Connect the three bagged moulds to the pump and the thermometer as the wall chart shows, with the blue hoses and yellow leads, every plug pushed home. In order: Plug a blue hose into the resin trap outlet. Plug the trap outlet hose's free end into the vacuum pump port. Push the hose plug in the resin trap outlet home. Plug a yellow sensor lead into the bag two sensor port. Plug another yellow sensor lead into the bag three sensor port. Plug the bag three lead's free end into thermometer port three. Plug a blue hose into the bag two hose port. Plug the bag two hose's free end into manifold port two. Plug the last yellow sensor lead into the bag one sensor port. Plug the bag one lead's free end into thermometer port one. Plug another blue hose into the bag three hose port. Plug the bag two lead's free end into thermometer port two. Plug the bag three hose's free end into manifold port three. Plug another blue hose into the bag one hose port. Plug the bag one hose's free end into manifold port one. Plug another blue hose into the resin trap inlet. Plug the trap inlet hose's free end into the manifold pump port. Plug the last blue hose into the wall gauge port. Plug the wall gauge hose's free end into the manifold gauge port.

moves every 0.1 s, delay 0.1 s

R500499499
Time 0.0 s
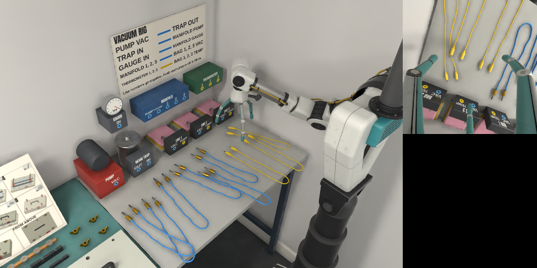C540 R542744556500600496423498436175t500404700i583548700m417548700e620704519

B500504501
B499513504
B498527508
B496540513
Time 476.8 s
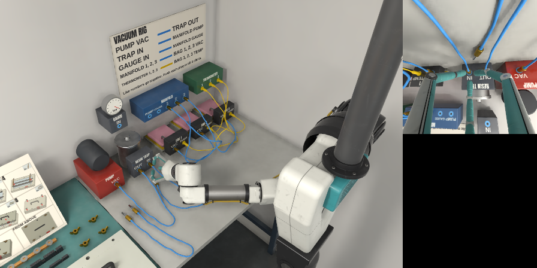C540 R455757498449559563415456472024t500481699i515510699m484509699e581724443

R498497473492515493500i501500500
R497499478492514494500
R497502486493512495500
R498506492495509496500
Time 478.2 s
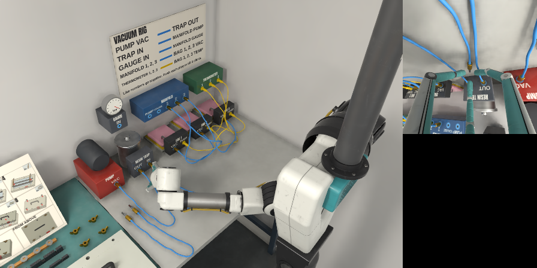C540 R455762489470571563407463498025t500481699i517509699m484510699e564722431

R501506502t500501500i499500500m501499500
R501508502500498501500t500503499i496498499m504498499
R501509501499498500500t500499501i502501501m497501501
R501510501i502501501m498501501
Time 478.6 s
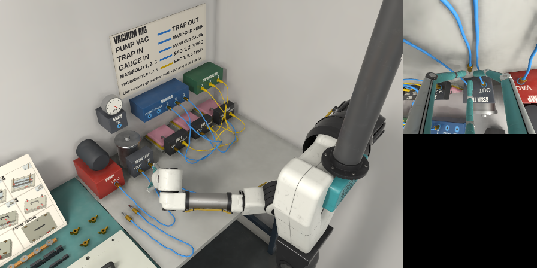C540 R455764490468571563407462496018t500484699i513508698m487508698e565723432

R501509500i501500501m499501501
R503507501i501500501m500501501
R506504501
R509501502i502500500
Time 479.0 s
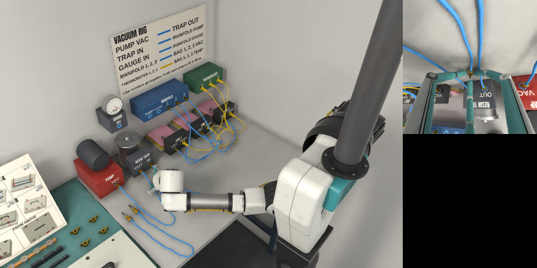C540 R456767491468572562407462496022t500482700i514509700m485509700e566723432

R511500503e512503506
R510500503i502499500
R508500502
R503501500
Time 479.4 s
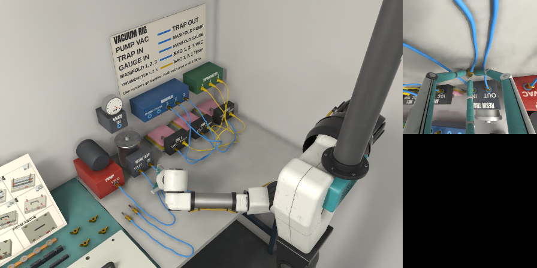C540 R459768492468572562407462496023t500482700i516509700m485509700e570724434

R500501499
hold
hold
hold
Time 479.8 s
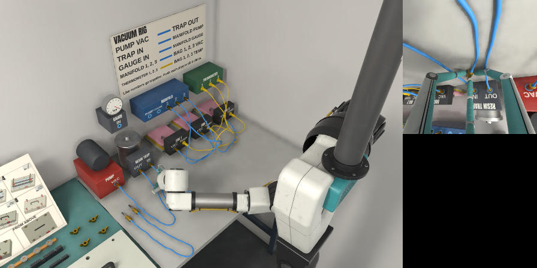C540 R459768493468572562407462496023t500483700i516509700m485509700e570724434

R499501498501504500500
R498502497501509500500i500499500
R497502496501512500500
R497502496500513500500
R498503497500510500500t500498500
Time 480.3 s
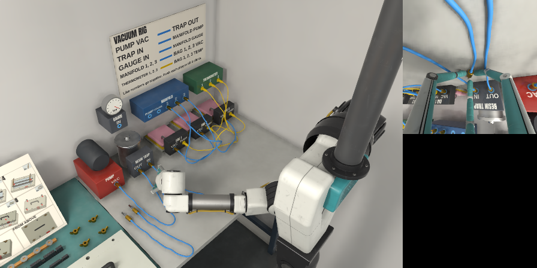C540 R459768492472571565407462502021t500484699i515508699m485509700e567723432

Ri501501500
R500504498
Rt500496501i502501501
hold
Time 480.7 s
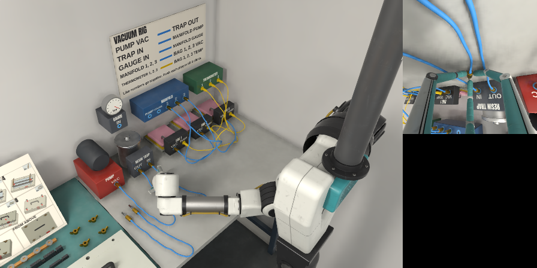C540 R459769492478571567408462510020t500485698i514508699m485509700e562722430

Rt500501502i498498501m505496500
Rt500502501
Rt500503501i497497501m505497500
Rt500502499i496496498m505498498
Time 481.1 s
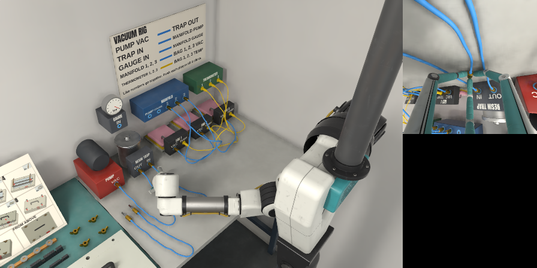C540 R459769492478571567408462510014t500487699i512508700m489506700e562722430

Rt500507498i490493496m510494496
hold
R500502499
hold
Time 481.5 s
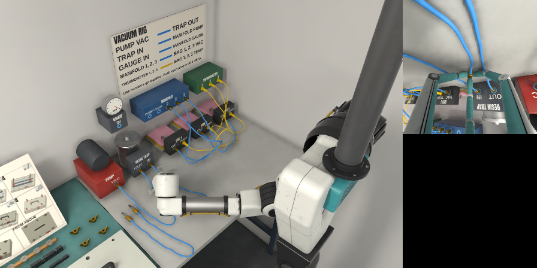C540 R459769492478571567408462510012t500488699i511508699m490506700e562722430

hold
R500499499
R500496499500499500500
R500494499500496500500
R501493499500492500500
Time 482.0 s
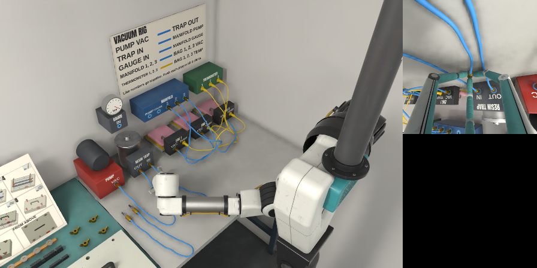C540 R459769492478571567408463509011t500487699i511508699m491505699e562722430

R503494498500488500500t500504499i495495498m505497498
R503496498500485500500t500504499i497495499
R503497498500483500500
R503497498500482500500
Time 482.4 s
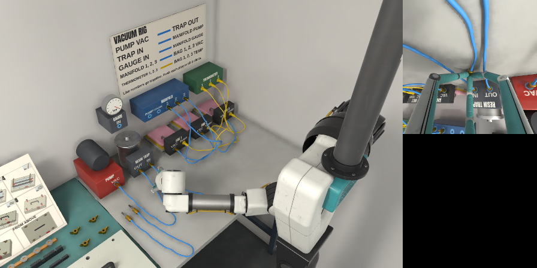C540 R459767491469571563407463497002t500490698i507507698m497501697e568724432

R503498498500481500500
R503497498500482500500
R502495498500485500500t500497501i502499501m495503502
R501492498500489500500t500501500i498497499m501500500
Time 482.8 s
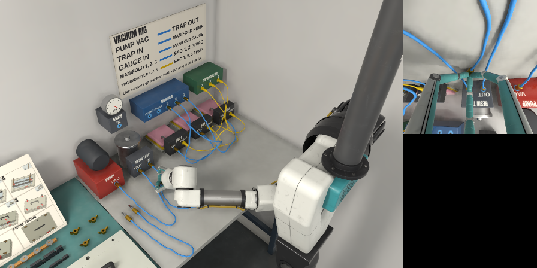C540 R460767491457571555410463478002t500491698i506505698m496501697e577725437

R500489499
R500486499t500503499i497498499
R500486499t500503499i496498499m503499499
R500488499t500499501i502501501m497503501
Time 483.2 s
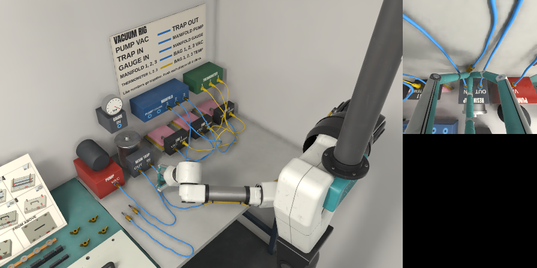C540 R460763490453571552412463471001t500492698i506503698m495502698e581725440

hold
Rm497502501
R500498498
hold
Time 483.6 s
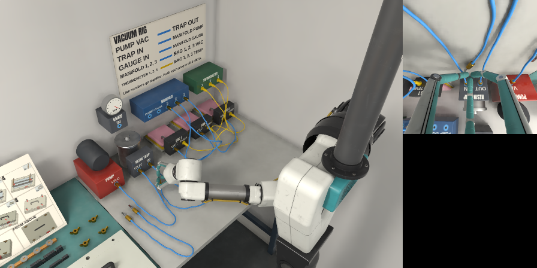C540 R460761490453572552412463472005t500490699i508504699m492505699e581725440

hold
R500499498500502500500t500499500i501501500m499501500
R499499498500505500500t500497500i503502500m497502500
R498499497499509499500
R497500497499512499500t500497500i503502500m497501500
